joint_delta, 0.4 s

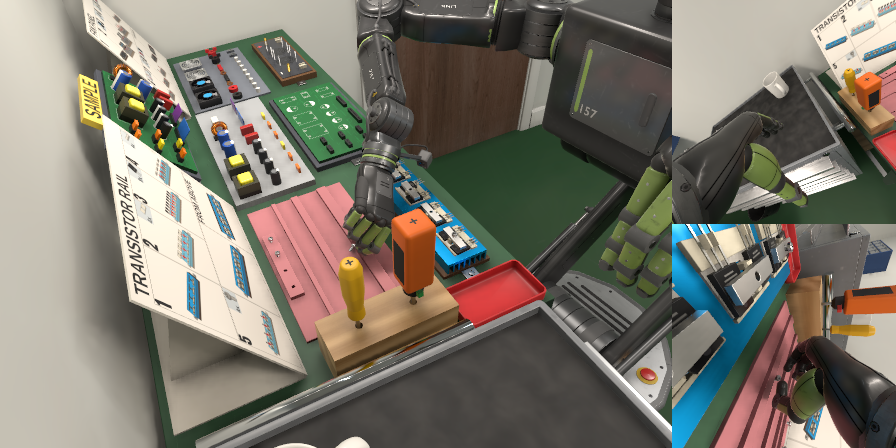R joints 96 48 -107 112 49 -34 -3, 546 -119 823, 64 -14 -76, 21 98 0, 6, tips 18 32 106, 18 63 107, 6 43 74, -10 40 66, -21 39 60. L joints 102 50 -46 98 76 -115 38, 458 288 1124, 0 0 -100, -100 0 0, 96, tips 15 12 123, 21 -106 124, 4 -106 125, -13 -107 122, -28 -104 102. Torso joints 274. Base. Camera 814 425 1431, -30 -67 -68, -87 49 -10

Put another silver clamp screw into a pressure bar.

R490500501499489502504501t500500500i500500500m500500500r500500500l500500500 B500500500
